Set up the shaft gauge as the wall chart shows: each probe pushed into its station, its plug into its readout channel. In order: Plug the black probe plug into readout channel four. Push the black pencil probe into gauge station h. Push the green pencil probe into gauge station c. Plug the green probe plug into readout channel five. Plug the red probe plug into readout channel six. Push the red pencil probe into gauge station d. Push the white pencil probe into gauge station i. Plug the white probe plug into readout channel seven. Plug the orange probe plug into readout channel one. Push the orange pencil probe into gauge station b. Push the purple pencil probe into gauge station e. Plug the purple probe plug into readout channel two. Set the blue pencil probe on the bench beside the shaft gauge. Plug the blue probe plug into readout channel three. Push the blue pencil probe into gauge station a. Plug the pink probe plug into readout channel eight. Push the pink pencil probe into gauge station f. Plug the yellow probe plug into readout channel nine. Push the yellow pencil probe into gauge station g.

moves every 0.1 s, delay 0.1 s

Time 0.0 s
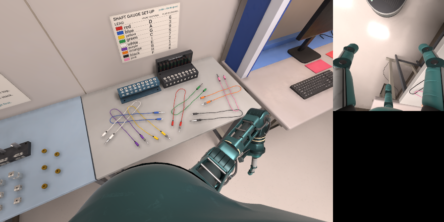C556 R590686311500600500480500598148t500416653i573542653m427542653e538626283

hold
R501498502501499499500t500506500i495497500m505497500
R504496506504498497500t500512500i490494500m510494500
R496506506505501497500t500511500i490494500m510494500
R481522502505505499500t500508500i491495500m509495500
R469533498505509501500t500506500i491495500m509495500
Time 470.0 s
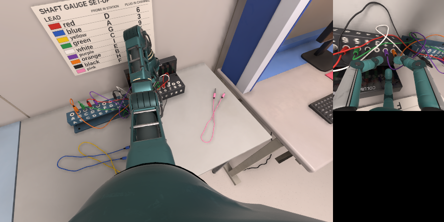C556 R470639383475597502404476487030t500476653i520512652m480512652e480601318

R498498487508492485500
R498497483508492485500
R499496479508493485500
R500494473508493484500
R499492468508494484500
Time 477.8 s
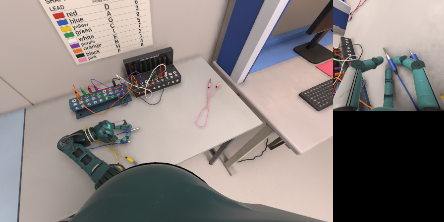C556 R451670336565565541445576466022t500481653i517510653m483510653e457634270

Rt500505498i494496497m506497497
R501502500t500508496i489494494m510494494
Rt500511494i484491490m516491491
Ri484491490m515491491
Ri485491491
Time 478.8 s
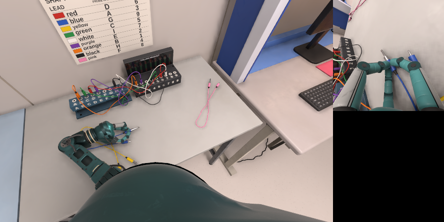C556 R451671335565564541446577466004t500496646i511506651m488507651e458635269

R500492501499498500500
R500488501
R501486500
R500482499
R500480500
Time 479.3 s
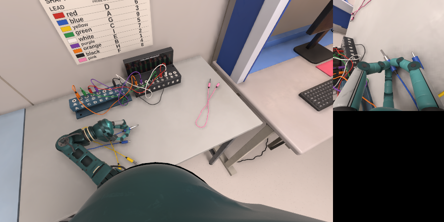C556 R451664336564565541446576464004t500496646i511507651m488507651e459636268

R500482500501501500500
R500487500
R500491500
R500494500
R500497500
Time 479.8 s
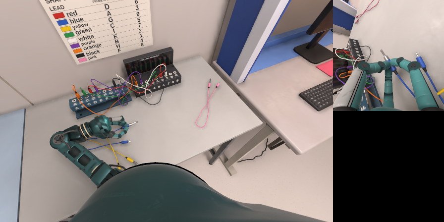C556 R451657335564564541446576465004t500496646i511507651m488507651e459636268

hold
hold
R500491500
R499482501
R497473501501499500500
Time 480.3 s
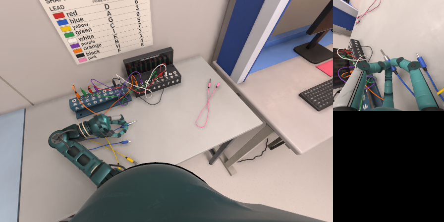C557 R451653336564564541446576465004t500496646i511506651m488507651e459635269

R495466502501499499500
R492461502502499499500
R490459502503499498500
R488458502503499498500
R488458501504499498500
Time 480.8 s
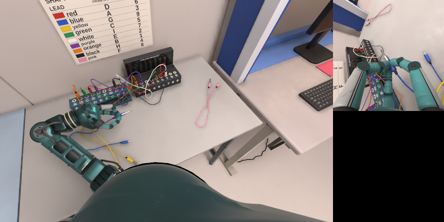C556 R446632337565562545448579467004t500496646i511506651m488507651e453631271

R488458500504498498500
R488457499504499498500
R489457498504499498500
R490458497504499498500
R490458496504500499500
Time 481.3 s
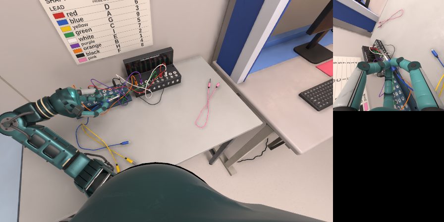C557 R440609336565556551451583472004t500496646i511506651m488507651e444623273

R490457496504500499500
R491458496503499498500
R491458496503499498500
R491457496504499498500
R491457497504499498500
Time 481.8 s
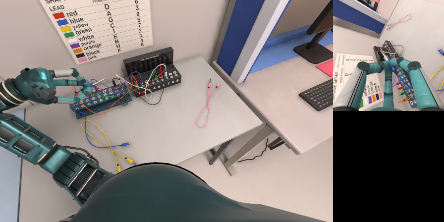C556 R435585334566551555454586477004t500496646i511506651m488507651e434612275

R491457497503499498500
R492457497503499498500
R492457497503498497500
R492458497503498497500
R492458496503498498500
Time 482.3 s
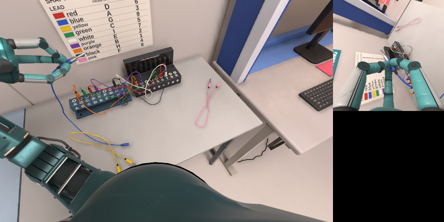C556 R430562332567545559458589480004t500496646i511506651m488507651e426599276

R493457496504498498500
R493457496504498498500
R493457495503498498500
R494457494503498498500
R495457494504498498500
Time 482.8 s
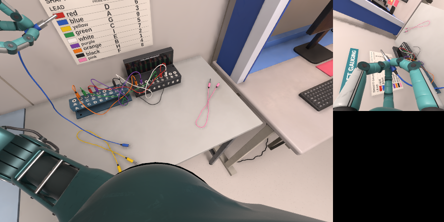C557 R426538330566539564462591484004t500496646i511506651m488507651e419583275

R495457495504498498500
R495457495503498498500
R495457494503498498500
R496457493504498498500
R497457493504498498500
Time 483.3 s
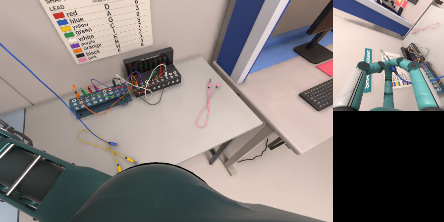C557 R424516327565533568465593488004t500496646i511506651m488507651e416569273

R497457494504497498500
R497456494503497497500
R497457494503497497500
R499461494503497498500
R500467494503497498500
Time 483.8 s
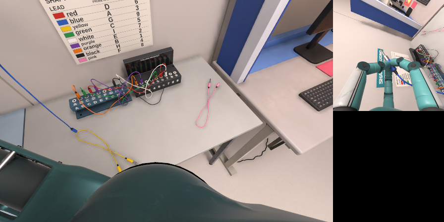C556 R422491324563525573470595493004t500496646i511506651m488507651e416547269

R500474495503498498500
R499480497502498498500
R499487498
R500492499
R501496500501500500500
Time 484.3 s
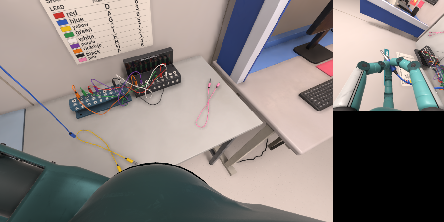C556 R421481322562522576473596494004t500496646i511506651m488507651e417539267

hold
hold
R500500500
hold
hold
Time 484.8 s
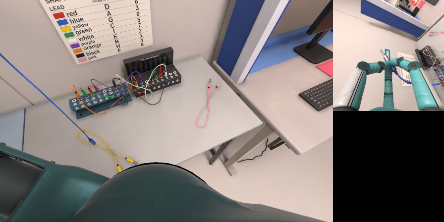C556 R422481322562521576473596495004t500496646i511506651m488507651e417540267

hold
hold
R492504499500499499500
R483509498500498498500
R478512497501497497500
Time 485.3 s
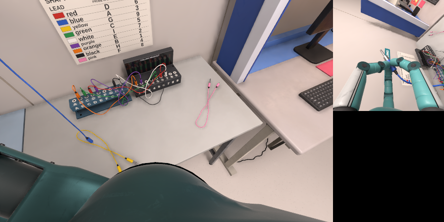C557 R418482321561520577474596495004t500496646i511506651m488507651e417540265

R476512497501497496500
R474513497500496496500
R475515497500496496500
R475517496501496496500
R473519494501496495500
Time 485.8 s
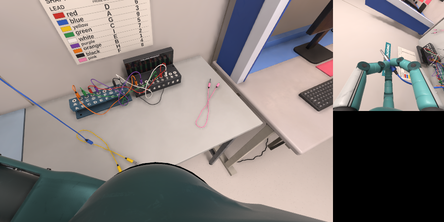C556 R404490320557514581482598495004t500496646i511506651m488507651e415545262

R468526491501496494500
R465535487501495494500
R471542483500498495500
R481546480499501496500
R494547479499504497500
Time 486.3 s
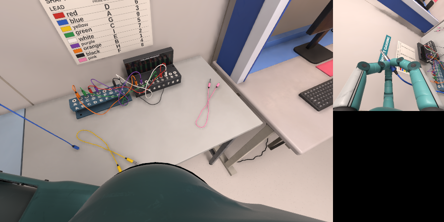C556 R389510312554508584493600495004t500496646i511506651m488507651e412557255

R504548477499506498500
R510548476499508499500
R513547475498508500500
R513547475498507499500
R513547475498506498500
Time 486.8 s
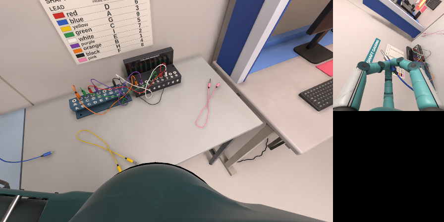C556 R394536299564508576495600494004t500496646i511506651m488507651e413581249

R513547475499505498500
R514547476499504498500
R516547476499504497500
R517546476499504497500
R518545476498504498500
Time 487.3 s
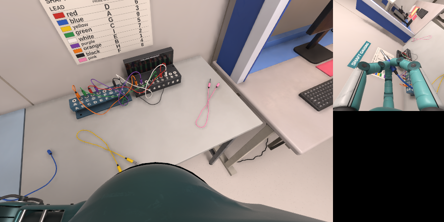C556 R402562285570506572499600492004t500496646i511506651m488507651e421604243

R520544476498504498500
R519540478499504498500
R517534482499503498500
R514527486499503498500
R511520489
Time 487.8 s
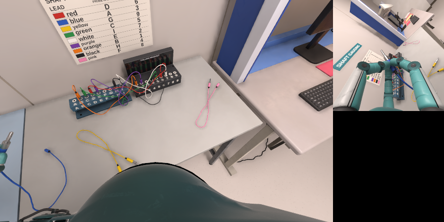C556 R411582274574505567503599490004t500496646i511507651m488507651e432618238

R507513493
R505508496499501500500
R502504498
hold
hold
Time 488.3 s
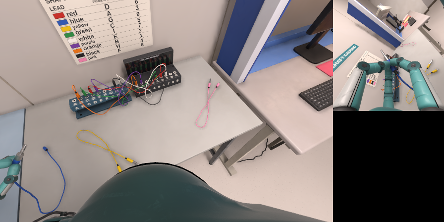C556 R414586272575505566503599489004t500496646i511506651m488507651e434621237

hold
hold
R501499500
R501496500e501497500
R500490500e501491500
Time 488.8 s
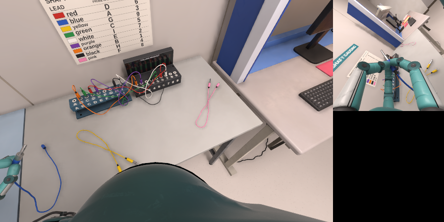C557 R414586272575505566503599489004t500496646i511506651m488507651e434621237

R500483500e500484500
R500477500e499480500
R500475500e499479500
R500478500e500480500
R501480500e501481500
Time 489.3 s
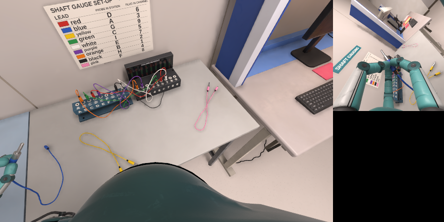C556 R414584272575505566503599489004t500496646i511507651m488507651e433620237

R500481500e501481500
R500481500e501481500
R500481500e501481500
R500481500e501481500
R500482500e501481500
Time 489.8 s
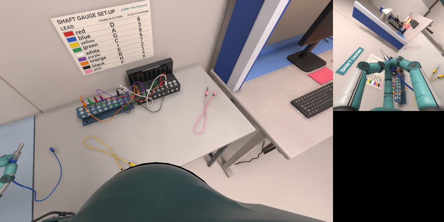C556 R414584272575505566503599489004t500496646i511506651m488507651e433620237

R500481500e501481500
R501483500e501482500
R501489500e502485501
hold
hold
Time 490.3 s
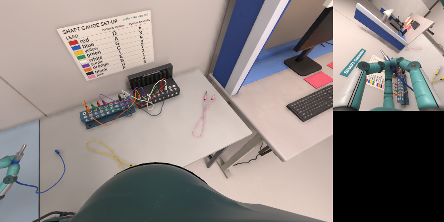C556 R414586272575505566503599489004t500496646i511507651m488507651e434621238

hold
hold
hold
R500499500
B502500500
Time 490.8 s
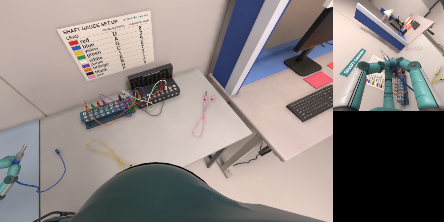C556 R414586272575505566503599489004t500496646i511507651m488507651e434621237

B511500500
B525500500
B539500501
B550500501
B556500501
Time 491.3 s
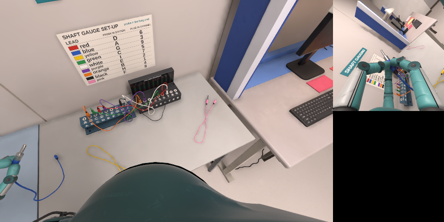C556 R414586272574505567503599490004t500496646i511507651m488507651e434621239

B557500500
B552500501
B543500501
R501499495501500500500 B531500501
B516500500
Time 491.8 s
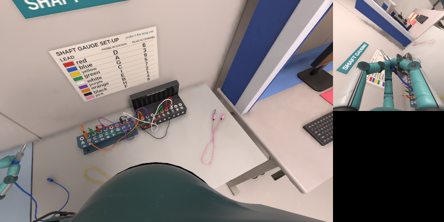C557 R414586272575505566503599489004t500496646i511506651m488507651e434621236

hold
hold
hold
hold
hold
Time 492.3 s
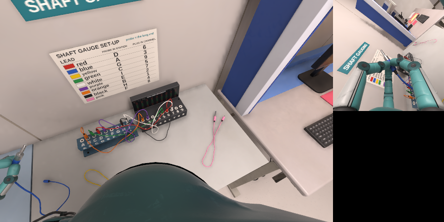C556 R414586272575504566503599490004t500496646i511507651m488507651e434621239

hold
hold
hold
hold
hold
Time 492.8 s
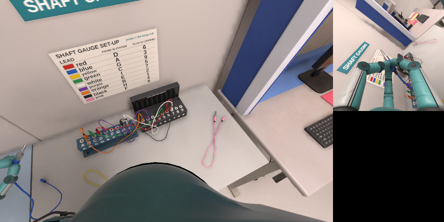C556 R414586272575505566503599490004t500496646i511507651m488507651e434621238

hold
hold
hold
hold
hold
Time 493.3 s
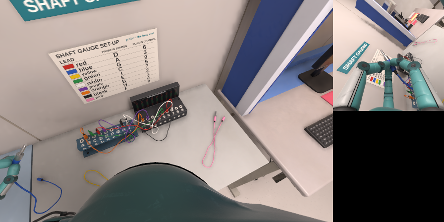C557 R414586272575505566503599490004t500496646i511507651m488507651e434621237

hold
hold
R497508512499497505500
R494518525498494510500
R491529539497491514500
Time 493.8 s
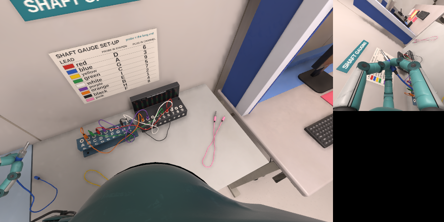C556 R412590277571511569496599488004t500496646i511507651m488507651e434621239

R487537550497489517500
R485544557496489520500
R485550560496489522500
R486555558495490523500
R487558553495491525500
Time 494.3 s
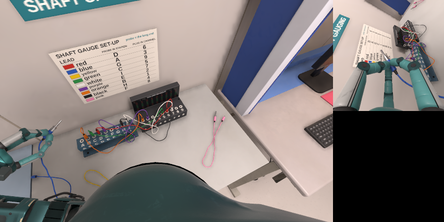C557 R404616307548538579464591478004t500496646i511507651m488507651e435622250

R487556545496493528500
R488553535498495529500
R488547524499497529500
R487540515501498529500
R486534507502500530500
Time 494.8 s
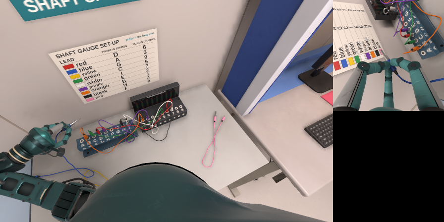C557 R396643325516556581426561472004t500496646i511507651m488507651e438624257

R487529502502501530500
R487525498503503529500
R488522495503505528500
R489519491503506528500
R491517489504507528500
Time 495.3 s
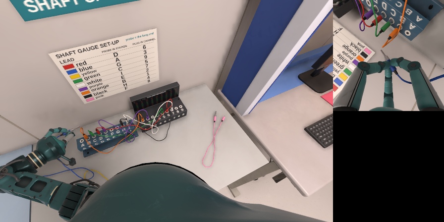C557 R389657323491553584403515481004t500496646i511507651m488507651e441627256

R494516487503509527500
R496514487502511527500
R498513487502513526500
R501512488501514525500
R502510491500516524500
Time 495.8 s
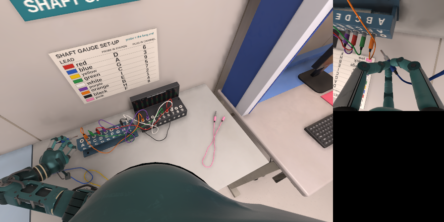C556 R387665316487542590406466502004t500496646i511507651m488507651e443629253

R503507494499517523500
R503504497498519522500t500501500i484491491m515491492
R504502500497520520500
R504499503496520519500
R503496506495521519500t500502500m516491491
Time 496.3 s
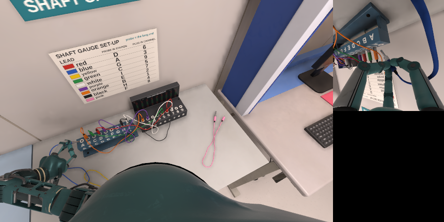C556 R389667315502543590433434533004t500496646i511507652m488507651e441626255

R502494509494522518500i483490490
R501492510494522517500m517490491
R501491511493522517500t500502499
R501489512493522517500m517490490
R501487513492523516500t500503499i482490489
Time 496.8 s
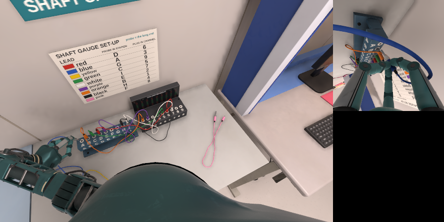C556 R391663320522557579477424561003t500497647i511507652m488507652e436620264

R500488513492523515500
R500490512492521513500m518490490
R501493510493517511500
R501502507494513508500i481489489
R502510504496510505500m518490489
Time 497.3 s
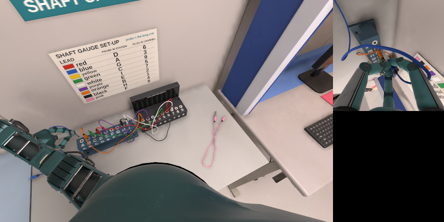C557 R391660325533573560518433572002t500498647i511507652m489507652e434613274

R502513501497505502500
R501512500499501501500t500503498i481489488
R500507500
Rt500503499
hold
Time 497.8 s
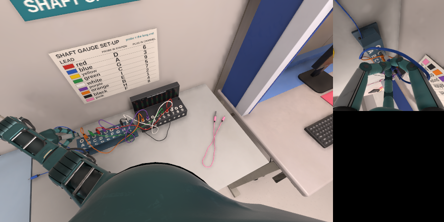C556 R392665326534575557523435572002t500498647i511507653m489507652e435612275

hold
Rt500502499i482489489m518490490
Rt500501500i483490490m517490491
Ri484491490m516491491
Rt500501500i484491491m515491492
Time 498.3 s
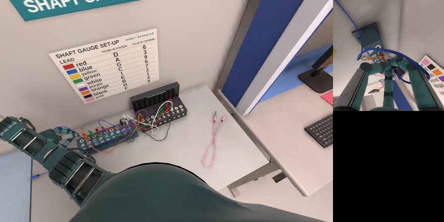C556 R392665326534575557523435573002t500498648i512507653m489507653e435613275

Rt500499500i486492492m513492493
Rt500498501i487493493m512493494
Rt500497502i489494495m510494495
hold
R500501500t500498501i490494495m509495495
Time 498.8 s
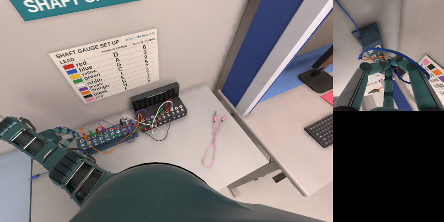C556 R392665326534575557523435573004t500496650i512507654m488507653e435613275

R500502498497501500500t500494503i497498498m503498499
R500503496495502500500
R500504497i496498498m504498499
R500504499i495497497m505497498
R500504500i494497497m506497498
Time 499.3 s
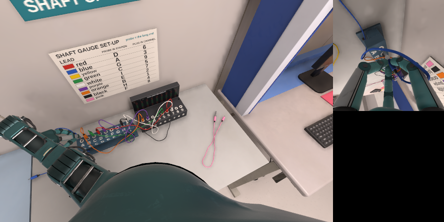C557 R392667324535577553524438575009t500490652i513507654m488507654e434611276

R500504500i493496497m506496497
R500505500i493496497m507496497
R500507500m507496497
R501508500i492496497m507496497
R500506500i499499500m501500500
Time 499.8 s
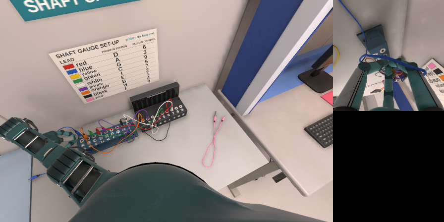C556 R392670324535577553524438575001t500490653i507504652m493504652e434611276

R500504500i502501501m499501501
hold
Rm499501500
hold
hold
